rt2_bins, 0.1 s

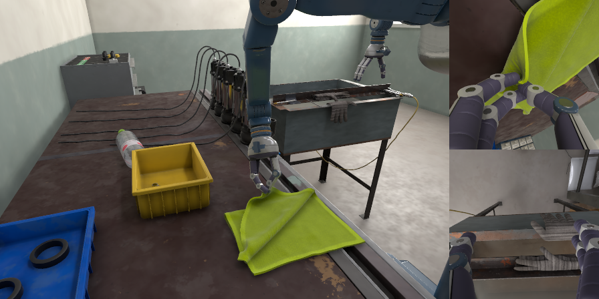R 659 -225 245, 0 0 -100, 0 100 0, 126, tips 0 -75 146, 12 74 147, -12 74 147. L 179 522 66, -54 8 -84, -68 -64 37, 0, tips 0 1 144, 12 -14 146, -12 0 146. Camera -442 830 511, 87 -26 -42, -29 -96 -2

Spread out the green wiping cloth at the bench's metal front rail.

0 128 128 128 128 128 128 0 128 128 128 128 128 128 128 128 128 116 123 132 126 139 129 255 128 129 128 128 128 128 128 128 128
